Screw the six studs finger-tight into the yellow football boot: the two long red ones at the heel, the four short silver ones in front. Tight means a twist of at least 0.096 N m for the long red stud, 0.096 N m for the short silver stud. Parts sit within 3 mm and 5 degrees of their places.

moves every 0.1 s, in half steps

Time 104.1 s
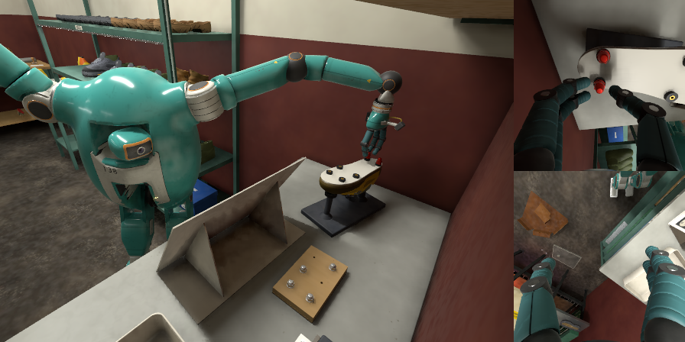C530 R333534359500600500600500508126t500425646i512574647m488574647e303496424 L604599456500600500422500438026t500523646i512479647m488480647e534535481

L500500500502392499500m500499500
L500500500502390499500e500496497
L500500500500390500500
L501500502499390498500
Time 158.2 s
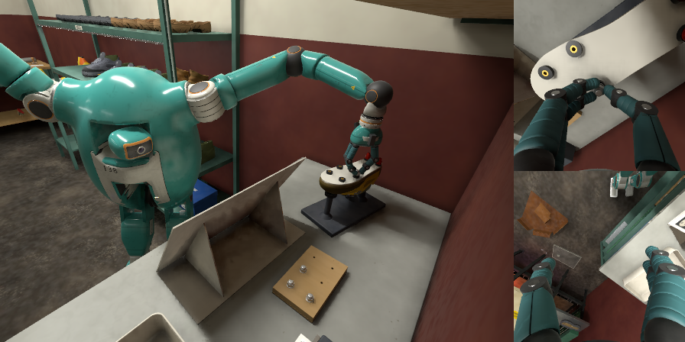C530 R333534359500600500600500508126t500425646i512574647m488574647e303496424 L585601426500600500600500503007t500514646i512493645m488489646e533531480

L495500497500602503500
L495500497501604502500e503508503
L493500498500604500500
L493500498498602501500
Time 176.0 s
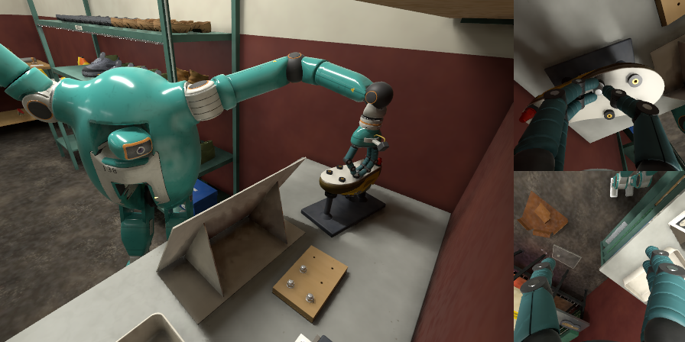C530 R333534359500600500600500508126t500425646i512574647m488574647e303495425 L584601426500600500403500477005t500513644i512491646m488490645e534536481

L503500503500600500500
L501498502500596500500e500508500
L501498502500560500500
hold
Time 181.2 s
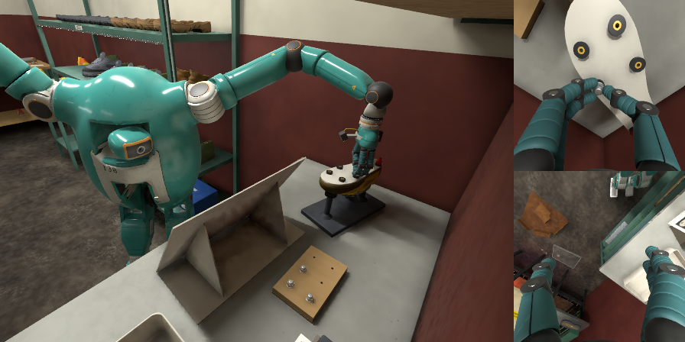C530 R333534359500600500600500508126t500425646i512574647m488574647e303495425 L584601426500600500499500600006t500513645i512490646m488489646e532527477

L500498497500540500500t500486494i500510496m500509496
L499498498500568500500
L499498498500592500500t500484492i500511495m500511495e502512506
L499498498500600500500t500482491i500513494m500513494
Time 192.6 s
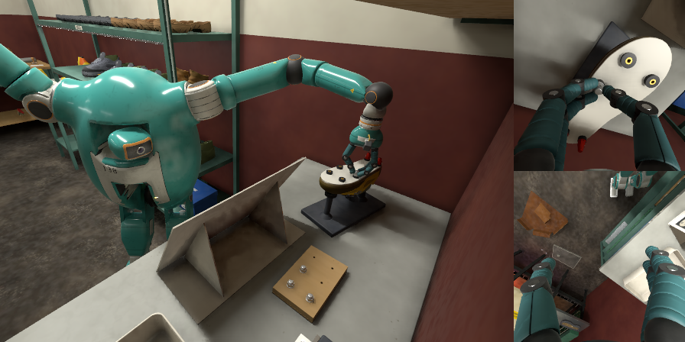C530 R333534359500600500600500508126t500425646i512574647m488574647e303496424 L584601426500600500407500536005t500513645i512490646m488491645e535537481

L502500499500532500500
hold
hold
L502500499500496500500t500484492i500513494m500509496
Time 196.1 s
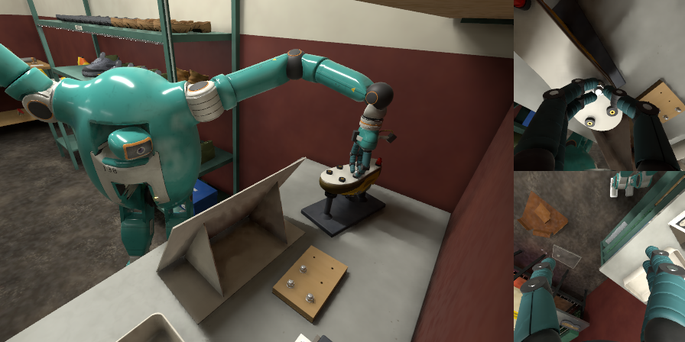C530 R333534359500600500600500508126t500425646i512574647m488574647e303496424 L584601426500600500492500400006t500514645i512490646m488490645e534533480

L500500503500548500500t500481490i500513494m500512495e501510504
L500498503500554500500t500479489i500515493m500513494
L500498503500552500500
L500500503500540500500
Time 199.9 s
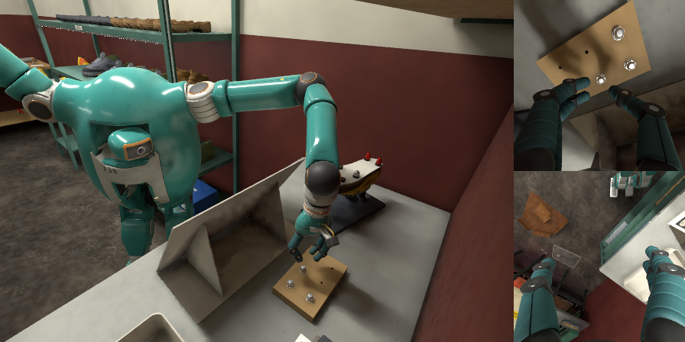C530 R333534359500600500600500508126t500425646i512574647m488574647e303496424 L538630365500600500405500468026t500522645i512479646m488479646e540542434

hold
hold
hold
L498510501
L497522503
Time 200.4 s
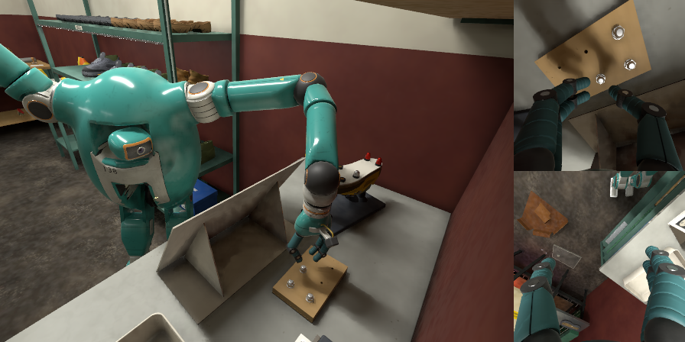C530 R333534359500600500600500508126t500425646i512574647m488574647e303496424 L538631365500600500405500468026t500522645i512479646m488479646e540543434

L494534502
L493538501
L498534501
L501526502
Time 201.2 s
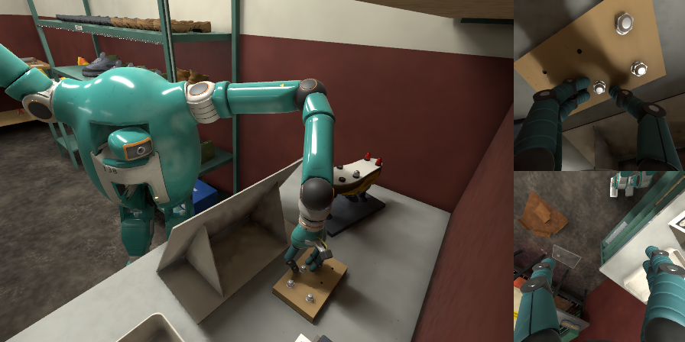C530 R333534359500600500600500508126t500425646i512574647m488574647e303496424 L537641366500600500405500467026t500522645i512479646m488479646e540546431

hold
L497504497t500497500i500504500m500503500
L498504494t500496500m500504500
Lt500496500
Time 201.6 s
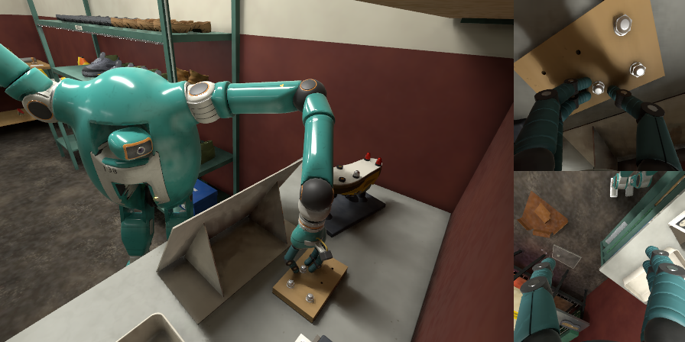C530 R333534359500600500600500508126t500425646i512574647m488574647e303496424 L537641365500600500405500467023t500520645i512481646m488480646e539546430

Lt500496500i500504500m500504500
Lt500496500i500504500m500504500
Lt500496500i500504500m500504500
Lt500496500i500504500m500504500
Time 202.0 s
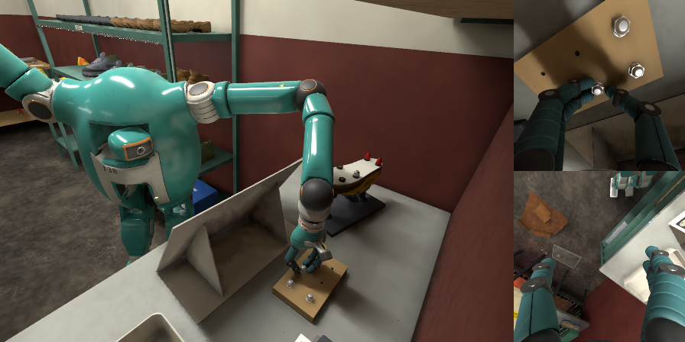C530 R333534359500600500600500508126t500425646i512574647m488574647e303496424 L537641365500600500405500467015t500517645i512485646m488485646e539546430

Lt500496500i500504500m500504500
Lt500496500i500504500m500504500
Lt500496500i500504500m500504500
Lt500498499i500501499m500501499
Lt500495498i500503499m500503499
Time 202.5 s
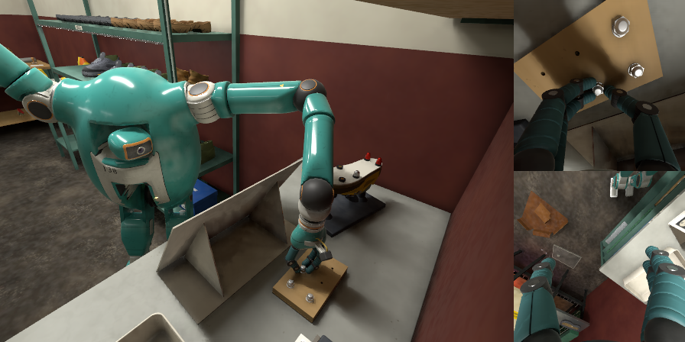C530 R333534359500600500600500508126t500425646i512574647m488574647e303496424 L537641365500600500405500467010t500515646i512488647m488487647e539546430

Lt500492496i500505497m500505497
Li500506498m500506498
Lt500492497
L500502500
L500498500
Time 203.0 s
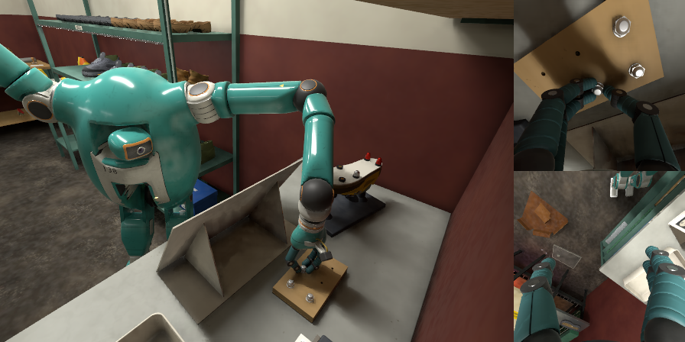C530 R333534359500600500600500508126t500425646i512574647m488574647e303496424 L537641365500600500405500467008t500513645i512488646m488488646e539546430

L502492499
L500482500
L498472501498494501500
L498460501500466500500
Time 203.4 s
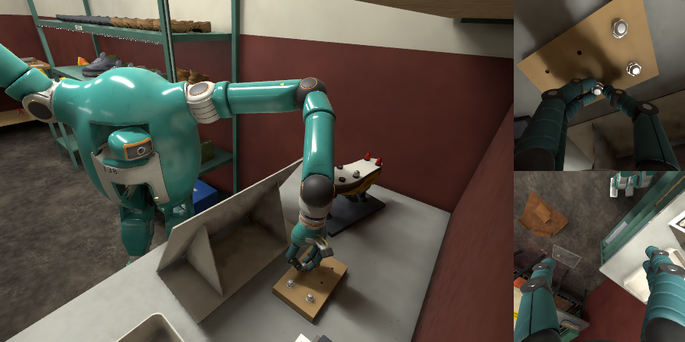C530 R333534359500600500600500508126t500425646i512574647m488574647e303496424 L537638365500600500406500467008t500513645i512488646m488488646e540545432

L500448500501438502500
L502436499500428500500
L506426501500426500500
L508424504500426500500
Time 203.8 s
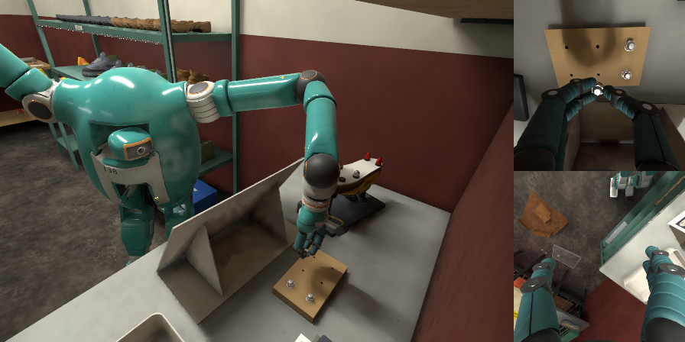C530 R333534359500600500600500508126t500425646i512574647m488574647e303496424 L537624365500600499435499424008t500513645i512488646m488488646e540541436

L511426507501426502500
L513430510501426502500
L517432514500424500500
L521432519500426500500
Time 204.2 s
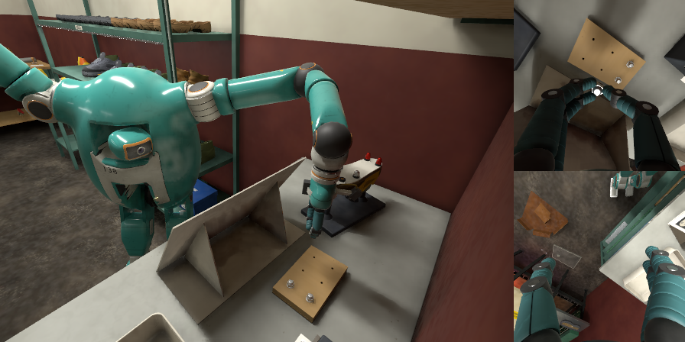C530 R333534359500600500600500508126t500425646i512574647m488574647e303496424 L540607367500600499487499401008t500513645i512488646m488488646e540537442

L526434522503426500500
L530434524503426500500
L535438526500426500500
L540444532500426500500
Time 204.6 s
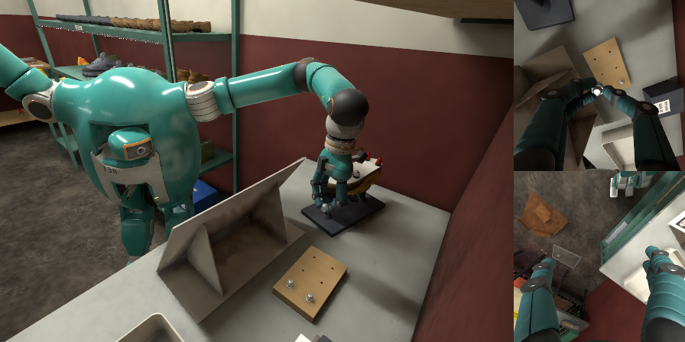C530 R333534359500600500600500508126t500425646i512574647m488574647e303496424 L547593372500600499543499410008t500513645i512488646m488488646e539535447

L543454540500428500500
L544470547500426500500
L543484552502426499500
L547492557502426499500
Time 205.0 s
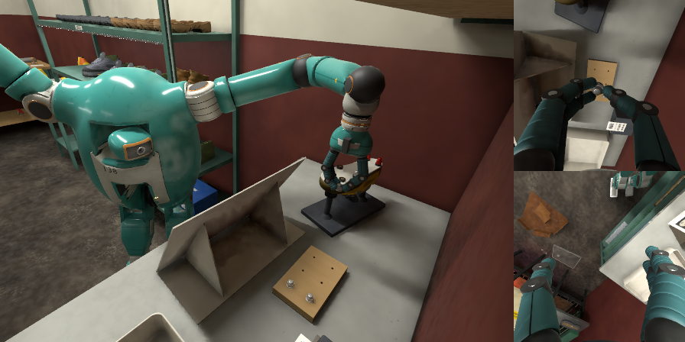C530 R333534359500600500600500508126t500425646i512574647m488574647e303496424 L557585383501600500585499447008t500513645i512488646m488488646e539533455

L546496558500428500500e499504540
L541498559500426500500
L537500560500426500500
L536504566503426500500
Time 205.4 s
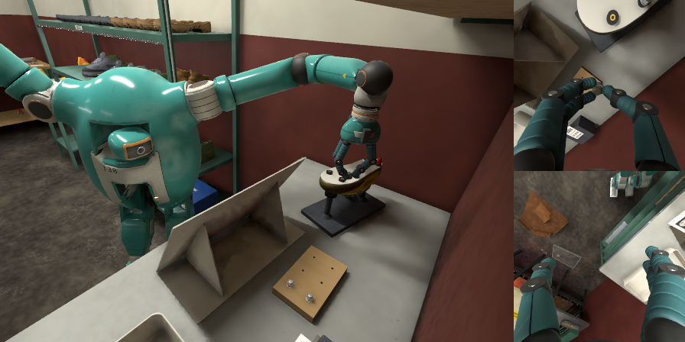C530 R333534359500600500600500508126t500425646i512574647m488574647e303496424 L566585396501600500600499501008t500513645i512488646m488488646e538534465

L532504567500426500500t500494498i500507498m500507498
L528502568500426500500
L526500569500426500500e487502547
L522500570500426500500e484504547
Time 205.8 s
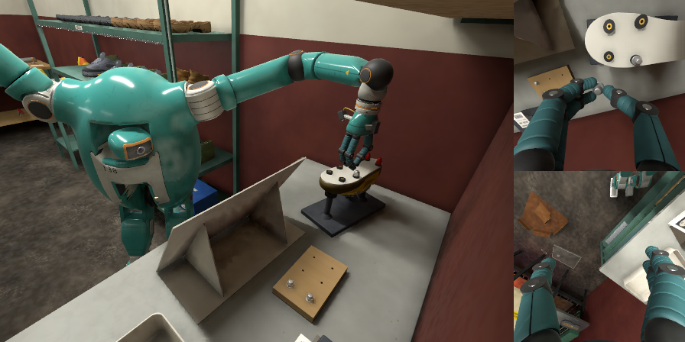C530 R333534359500600500600500508126t500425646i512574647m488574647e303496424 L573585411500600500583500556008t500514645i512489646m488489646e535533476

L519500573500428500500e481500547
L516500575502428499500e480496548
L513500575500426500500e477496548
L512502571501426502500e478494542
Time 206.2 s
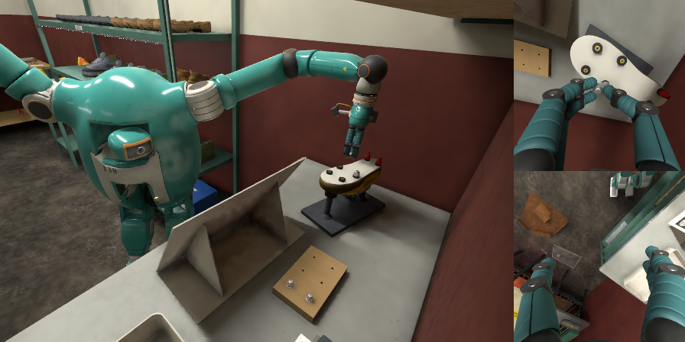C530 R333534359500600500600500508126t500425646i512574647m488574647e303496425 L576585426501600500547500588008t500514645i512489646m488489646e531533487

L509504560501426502500e478494533
L506504547500426500500e480494529
L502510537500430500500e484494521
L502510524500444500500e489496515
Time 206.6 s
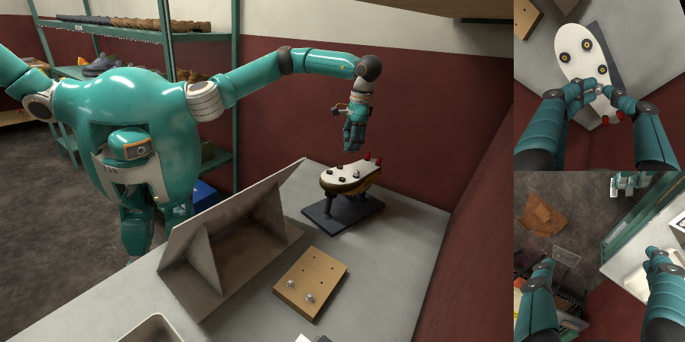C530 R333534359500600500600500508126t500425646i512574647m488574647e303496424 L578587439500600500486500599008t500514645i512489646m488489646e527532493

L503510513500460500500
L501508504500480500500
L498502501500494500500
hold
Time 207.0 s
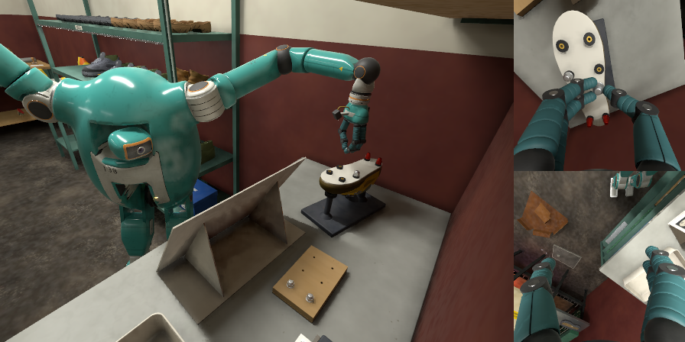C530 R333534359500600500600500508126t500425646i512574647m488574647e303496424 L578588441500600500467500594008t500514645i512489646m488489646e526531494

L500500500
hold
hold
L495510497
L491524495
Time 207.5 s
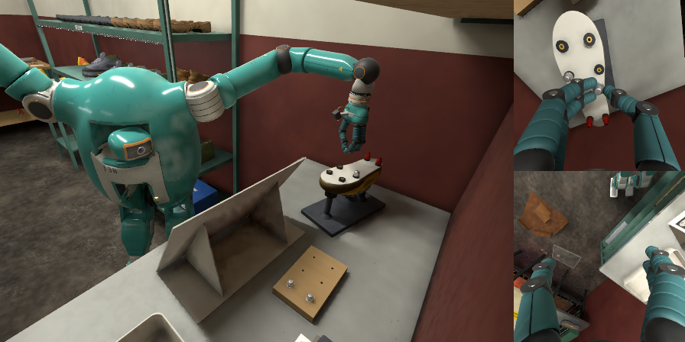C530 R333534359500600500600500508126t500425646i512574647m488574647e303496424 L578589441500600500467500594008t500514645i512489646m488489646e526531494

L486538496
L483544496
L489536496
L497522500e503508503
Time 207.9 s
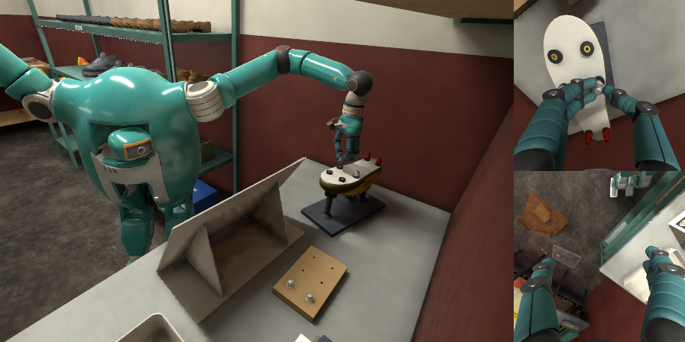C530 R333534359500600500600500508126t500425646i512574647m488574647e303496424 L575597440500600500467500594008t500514645i512489646m488489646e525532495

L498510501e501508502
Le500504500
hold
hold
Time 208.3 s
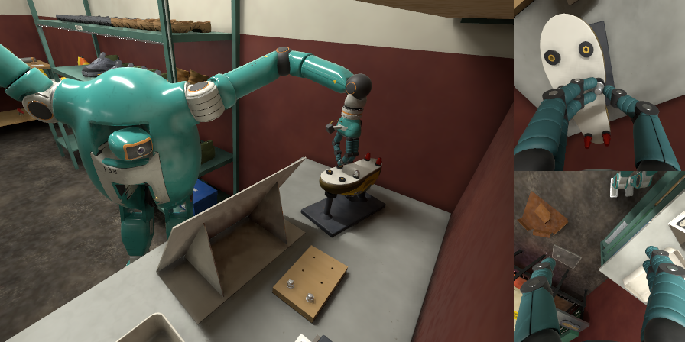C530 R333534359500600500600500508126t500425646i512574647m488574647e303496424 L575599440500600500467500594008t500514645i512489646m488489646e525533495

hold
hold
L502502499
L502504499
L502506499
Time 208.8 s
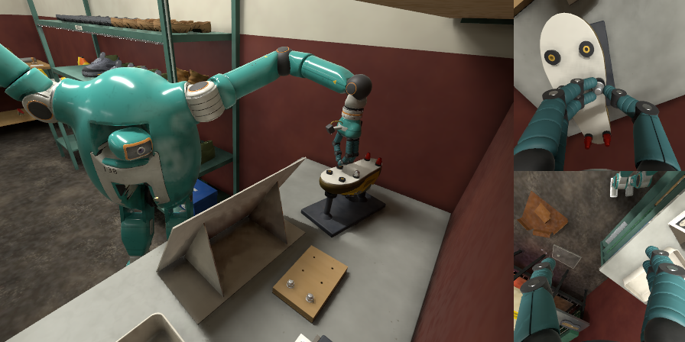C530 R333534359500600500600500508126t500425646i512574647m488574647e303496424 L575599440500600500467500594008t500514645i512489646m488489646e526533495

L502506499
L500506500
L500508500
L500506497t500491497
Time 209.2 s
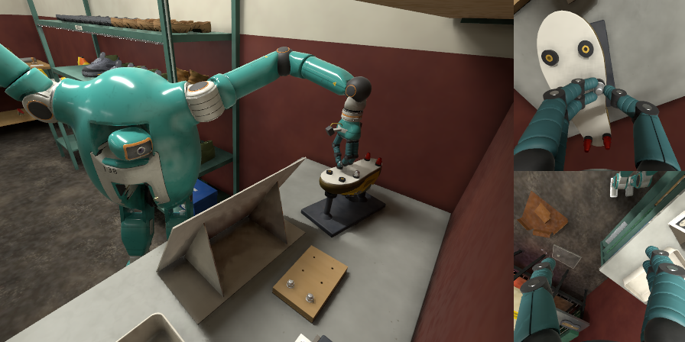C530 R333534359500600500600500508126t500425646i512574647m488574647e303496424 L575601440500600500467500594007t500514645i512490646m488490646e526533495

L500500500
hold
L500502497
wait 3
L500502497500502500500
L500502497500516500500
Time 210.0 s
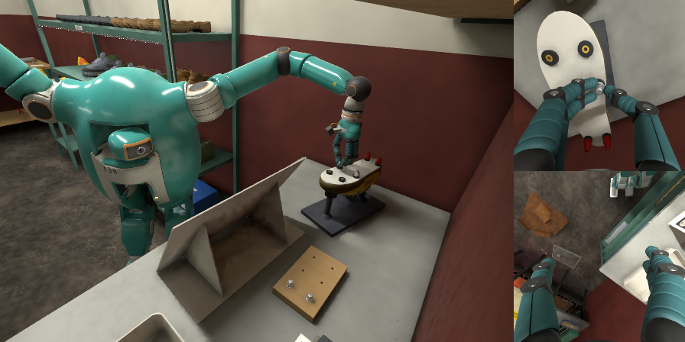C530 R333534359500600500600500508126t500425646i512574647m488574647e303496424 L575601440500600500468500595008t500515646i512490646m488490646e526533495

L500504497500534500500
L502504496500564500500
L503504497500590500500e504516502
L502504499500600500500
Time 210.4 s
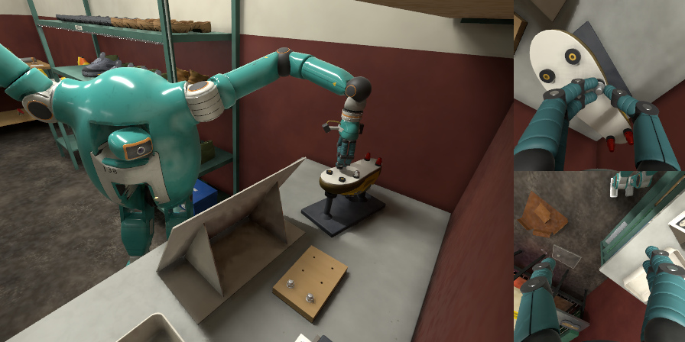C530 R333534359500600500600500508126t500425646i512574647m488574647e303496424 L575601440500600501513500599008t500515646i512490646m488490646e526534495

L500506497500604500500e504516505
L500504497500604500500
L500504497500604500500e503514503
L497504497500604500500
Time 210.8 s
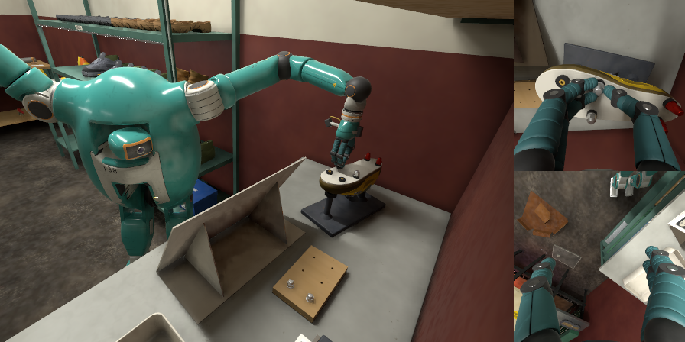C530 R333534359500600500600500508126t500425646i512574647m488574647e303496424 L575601440500600500573500569008t500514646i512490646m488490646e527537496

L497504497501604502500e503514503
L497504500501604502500
L497504500500604500500e501512502
L497506500500604500500
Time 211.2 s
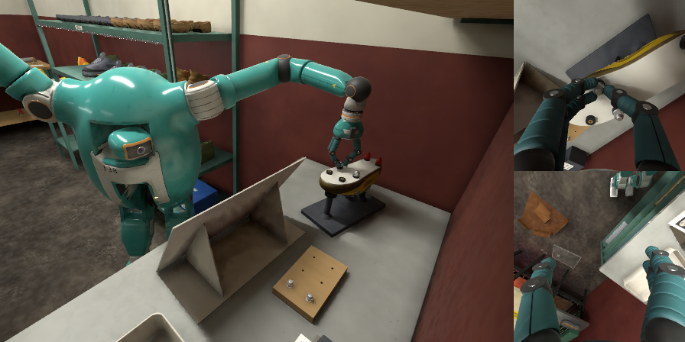C530 R333534359500600500600500508126t500425646i512574647m488574647e303496424 L575601439501600500599499488008t500515646i512490646m488490646e527539497

L497506500501604502500e501514502
L497504500501604502500
L498504501501604502500e503512503
L498504501500604500500
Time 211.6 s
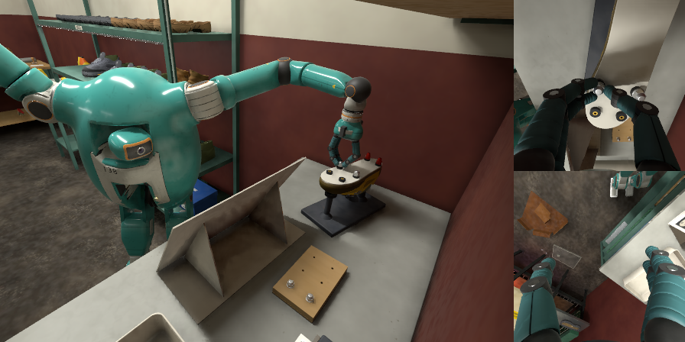C530 R333534359500600500600500508126t500425646i512574647m488574647e303496424 L575601439501600500561500421008t500515646i512490646m488490646e527542497

L500504500500602500500e501512502
L500504500501604502500
L500504500501604502500e503510500
L498504501500604500500
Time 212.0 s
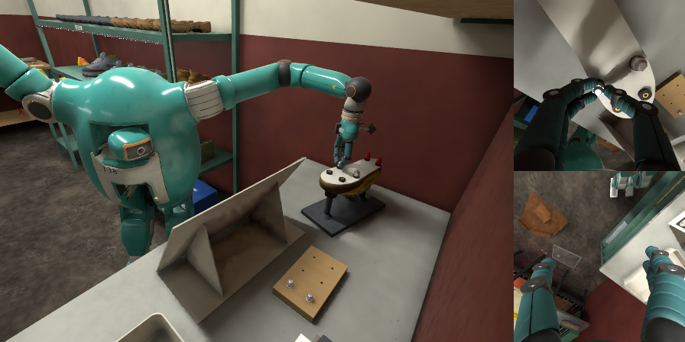C530 R333534359500600500600500508126t500425646i512574647m488574647e303496424 L575601439500600500488500401008t500514646i512489646m488489646e528544497

L498504501500604500500
L500504500501602502500
L500504500501604502500
L502504499500604500500
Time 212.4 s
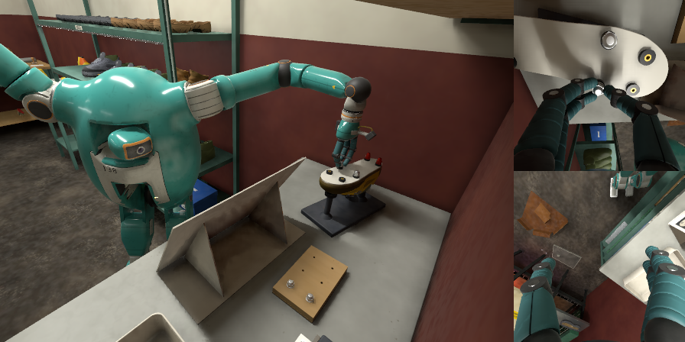C530 R333534359500600500600500508126t500425646i512574647m488574647e303496424 L575601439500600500421500439008t500514646i512489646m488489646e528543497

L502504499498604501500
L502504499498604501500e502510499
L503504497500604500500
L502504496500604500500e502512499
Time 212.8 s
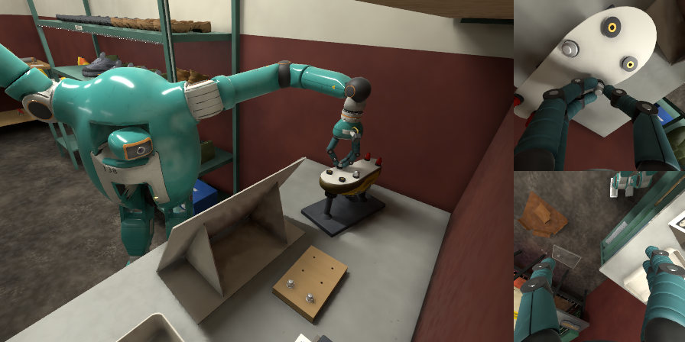C530 R333534359500600500600500508126t500425646i512574647m488574647e303496424 L575601439500600500400500502007t500514646i512489646m488489646e528544497

L500502497500596500500
L500494500500562500500
L499486498
L499486498
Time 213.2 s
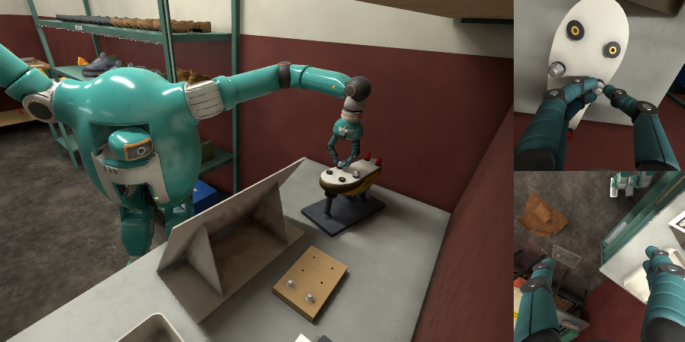C530 R333534359500600500600500508126t500425646i512574647m488574647e303496424 L575600440500600501417499555008t500514646i512489647m488489646e527545497

Lt500490496i500505498m500505498
Lt500494498
hold
Lt500500501i500499501m500502500
hold
Li500499500m500501500
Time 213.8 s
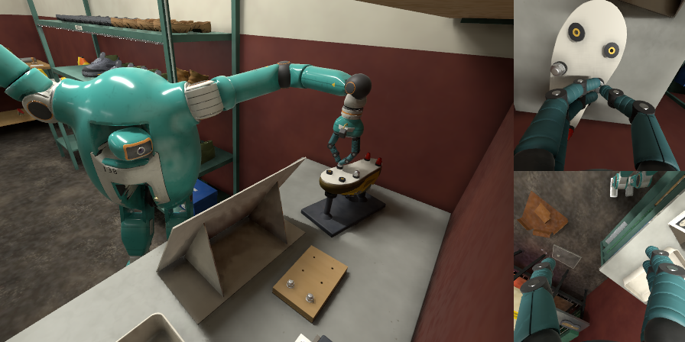C530 R333534359500600500600500508126t500425646i512574647m488574647e303496424 L574599440500600500417500555000t500509645i512493645m488491646e527544497

L502502499500494500500t500500499i500501499m500500499
L502502499500478500500t500501499i500499499m500498499e501504502
L502502499500456500500t500503500i500497500m500497500
L503500500500430500500t500504500i500495500m500495500
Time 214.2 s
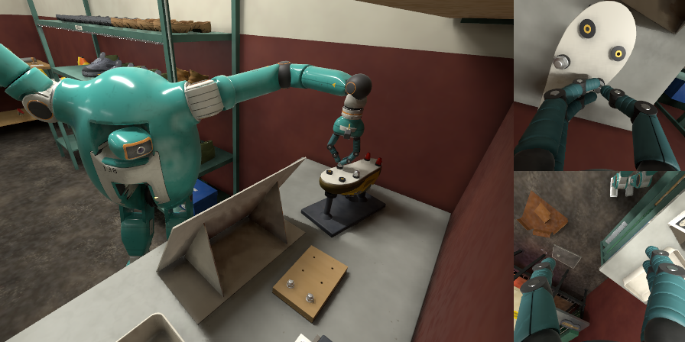C530 R333534359500600500600500508126t500425646i512574647m488574647e303496425 L575599439500600500405500533003t500511644i512492645m488489646e528544497

L500500500500406500500t500509501i500490501m500491501e499496498
L500500500500392500500t500512501i500489502m500491501
L500500500500386500500t500509501e497494500
L501500502500386500500i500494501
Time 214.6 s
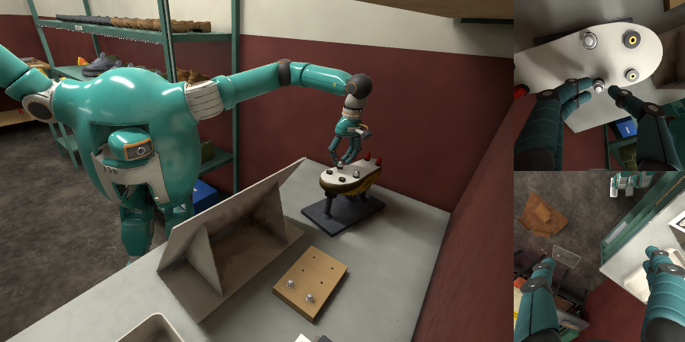C530 R333534359500600500600500508126t500425646i512574647m488574647e303496424 L575599439499600500412500453024t500522645i512481646m488480647e527543497

L503500500500386500500t500501500e498492501
L502500499500384500500m500499500
L500500500502384499500e497490500
L500500500502386499500
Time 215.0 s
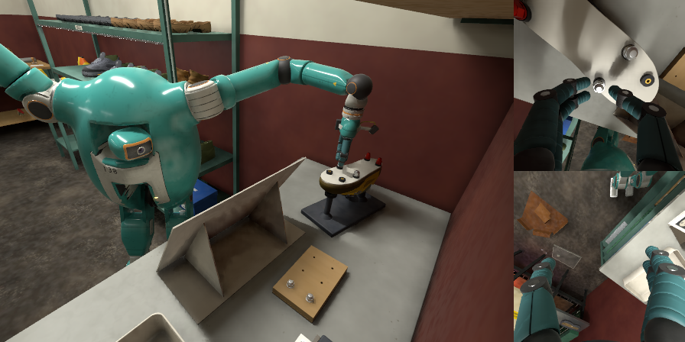C530 R333534359500600500600500508126t500425646i512574647m488574647e303496424 L575599439500600500480500402026t500522645i512479646m488479647e527540496

L500500500499388498500e497490500
L500500500500386500500
L500500500500384500500e499490498
L500500500500386500500
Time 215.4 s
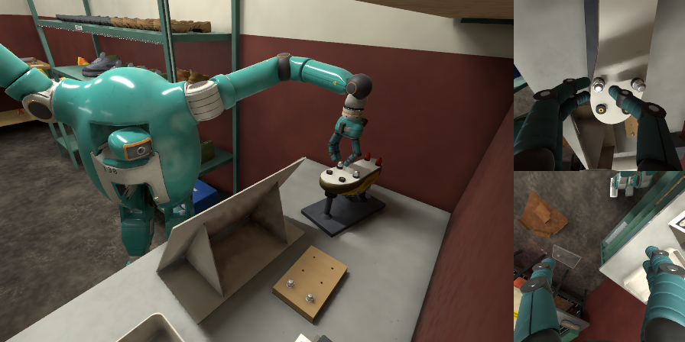C530 R333534359500600500600500508126t500425646i512574647m488574647e303496424 L575599439500600500562500422026t500522645i512479646m488479647e527538496

L499500498500386500500e497488497
L499500498500386500500
L500500500500386500500e497488497
L498500501500384500500
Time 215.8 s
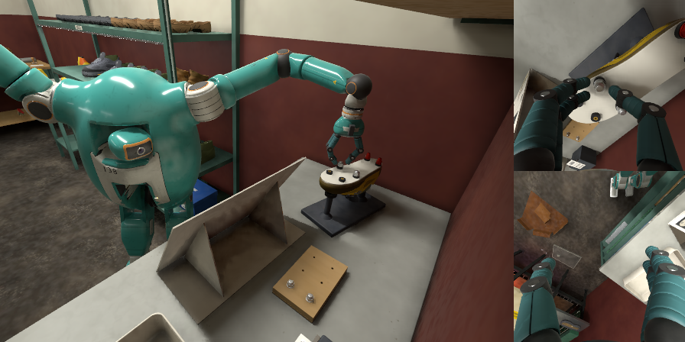C530 R333534359500600500600500508126t500425646i512574647m488574647e303496424 L575599439500600500599500487026t500522645i512479646m488479647e526535495

L500500500500386500500e497486497
L500502500500386500500
L500506500500386500500e499486496
L500506500500386500500
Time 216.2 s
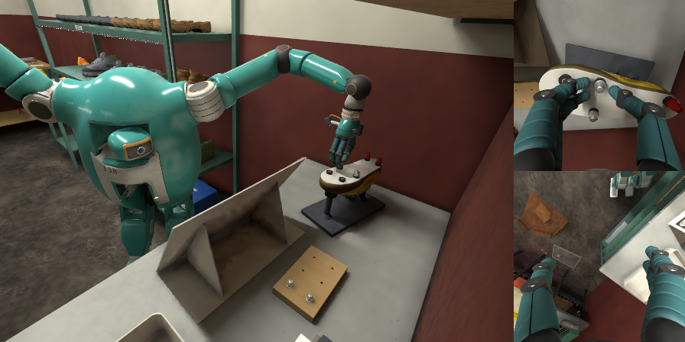C530 R333534359500600500600500508126t500425646i512574647m488574647e303496424 L575600439500600500566500575026t500522645i512479646m488479647e525531494

L500506500500386500500e498486494
L501506502500402500500
L501506502500434500500
L500504500500466500500
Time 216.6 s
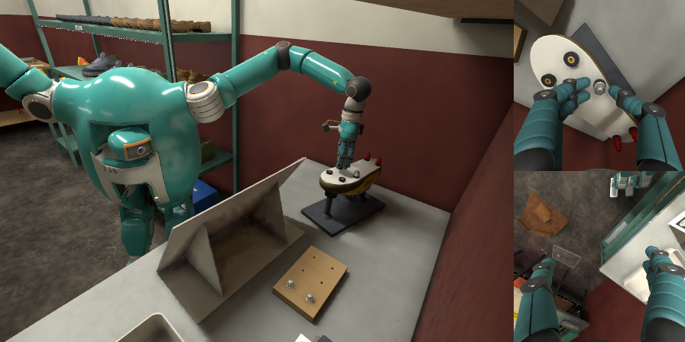C530 R333534359500600500600500508126t500425646i512574647m488574647e303496424 L575601439500600500509500600026t500522645i512479646m488479647e525528493

L500502500500486500500
hold
hold
Lt500496500i500504500m500505500
Lt500489500i500510500m500511500
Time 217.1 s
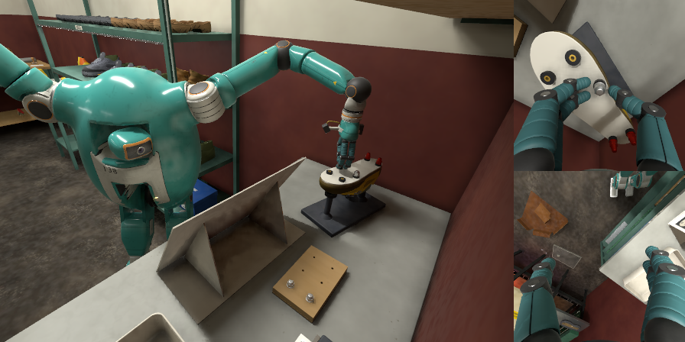C530 R333534359500600500600500508126t500425646i512574647m488574647e303496424 L575601439500600500506500600025t500522645i512480646m488480647e525528493

Lt500495499i500504499m500505499
Lt500498500i500502500m500503500
Lt500497499i500502499m500503499
Lt500488496i500508498m500509497
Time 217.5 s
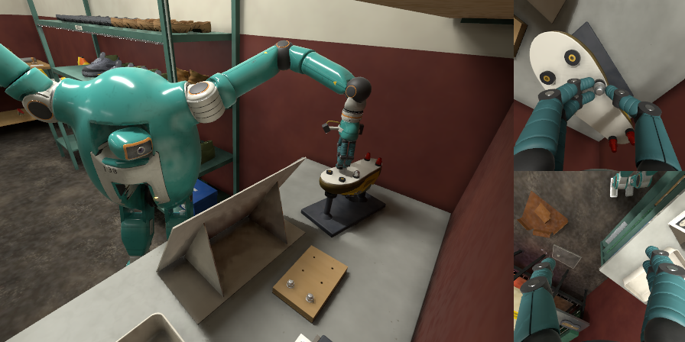C530 R333534359500600500600500508126t500425646i512574647m488574647e303496424 L575601440500600500506500600013t500516645i512486646m488487646e525528493

Lt500480492i500515495m500515494
Lt500477489i500516494m500516493
L500498497500504500500
L499498498500520500500t500478489i500514494m500515493e501508504
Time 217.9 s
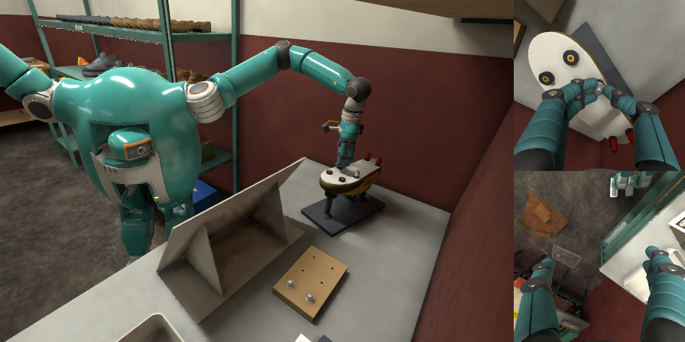C530 R333534359500600500600500508126t500425646i512574647m488574647e303496424 L575601440500600501509499600006t500513645i512490645m488490645e525528493

L499498498500540500500
L499498498500568500500
L499496498500590500500e502516506
L499496498500600500500
